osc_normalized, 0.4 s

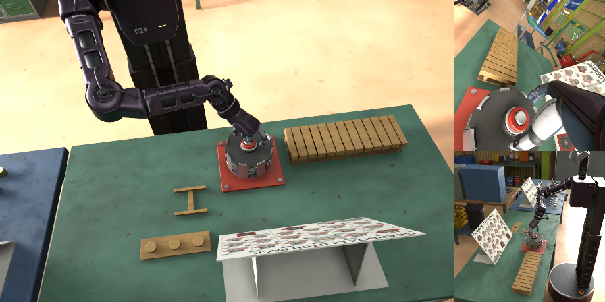R 419 195 140, 1 -1 -100, 64 77 0, 71, tips 12 -3 104, 20 81 105, 6 81 105, -9 34 52, -19 33 47. Base. Camera 987 17 912, -57 11 -81, 27 96 -6

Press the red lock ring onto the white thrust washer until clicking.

[-0.291, -0.138, 0.324, 0.000, 0.000, 0.000, -0.75, 0.001, 0.006, -0.001, 0.000, 0.000, 0.000, 0.000, 0.000, 0.000, 0.000, 0.005, 0.006, 0.002, -0.001, 0.008, 0.000, 0.000, 0.000]
